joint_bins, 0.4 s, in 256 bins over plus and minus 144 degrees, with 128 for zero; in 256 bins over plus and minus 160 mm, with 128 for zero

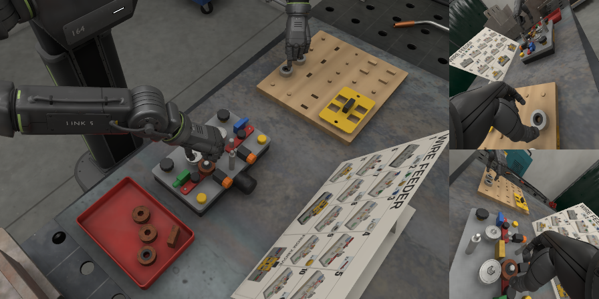R joints 103 35 -112 96 97 -37 3, 553 -49 115, 0 0 -100, 55 83 0, 30, tips 13 10 104, 12 69 106, 5 37 62, -9 34 55, -18 33 50. L joints 102 85 -114 109 106 -45 -32, 458 349 78, 0 0 -100, -70 72 0, 30, tips 13 -10 104, 13 -69 105, 5 -37 63, -8 -34 55, -18 -33 50. Torso joints 708. Base. Camera 905 -339 778, -41 40 -82, 70 71 0

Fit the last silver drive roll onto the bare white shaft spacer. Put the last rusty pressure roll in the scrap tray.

127 128 128 128 127 129 128 96 128 128 128 128 128 128 128 128 128 128 128 128 128 128 128 127 128 127 128 128 130 128 96 128 128 128 128 128 128 128 128 128 128 128 128 128 128 128 128 128 128 128
